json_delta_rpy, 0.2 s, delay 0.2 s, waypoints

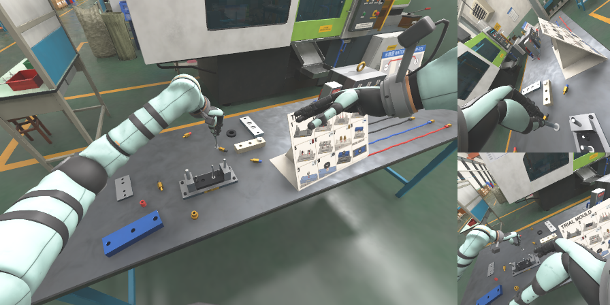R 426 -99 418, -18 86 -48, 92 -3 -40, 81, tips 13 -10 103, 18 89 104, 3 89 105. L 615 108 227, 0 0 -100, -87 49 0, 0, tips 13 -31 105, 18 -40 105, 3 -45 106. Base. Camera 123 11 612, 72 8 -69, 10 -99 -1

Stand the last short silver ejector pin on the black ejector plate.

{"right": {"position": {"x": 0.4, "y": -0.4, "z": -0.4}, "rotation": {"roll": 0.1, "pitch": 0.1, "yaw": -0.1}}, "left": {"position": {"x": 2.0, "y": 0.2, "z": 0.0}, "rotation": {"roll": 0.1, "pitch": 0.1, "yaw": -0.5}, "thumb": {"thumb_x": -0.2, "thumb_y": -4.8, "thumb_z": -1.3}, "index": {"index_x": -0.7, "index_y": 3.1, "index_z": -1.0}, "middle": {"middle_x": 0.2, "middle_y": 3.5, "middle_z": -1.7}}, "base": {"forward": -30.7, "left": 62.4, "turn_left": -3.3}}
